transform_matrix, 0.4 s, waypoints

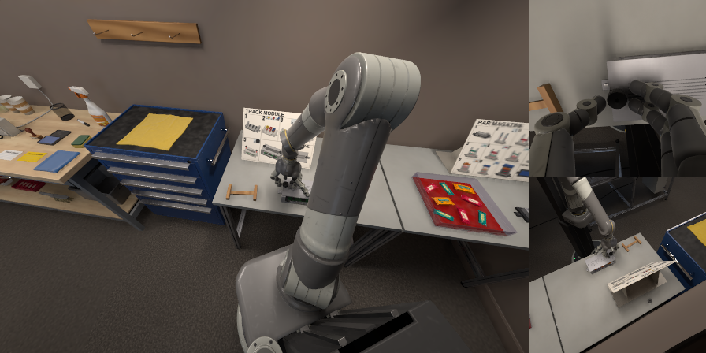R 466 -142 82, 0 0 -100, -59 -81 0, 34, tips 0 -31 175, 30 26 177, 0 27 177, -30 112 167. Base. Camera 12 131 787, 59 -21 -78, -34 -94 0
matrix: 0.807 -0.591 -0.003 0.466 -0.591 -0.807 -0.001 -0.142 -0.002 0.003 -1.000 0.082; gripper: 0.034; thumb: 0.000 -0.031 0.175; index: 0.030 0.026 0.177; middle: 0.000 0.027 0.177; ring: -0.030 0.112 0.167
base: 0.000 0.000 0.000

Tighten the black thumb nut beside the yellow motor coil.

matrix: 0.974 0.229 0.000 0.466 0.229 -0.974 0.004 -0.150 0.001 -0.004 -1.000 0.083; gripper: 0.033; thumb: 0.000 -0.030 0.176; index: 0.030 0.027 0.178; middle: 0.000 0.027 0.178; ring: -0.030 0.124 0.158
base: 0.000 0.000 0.001
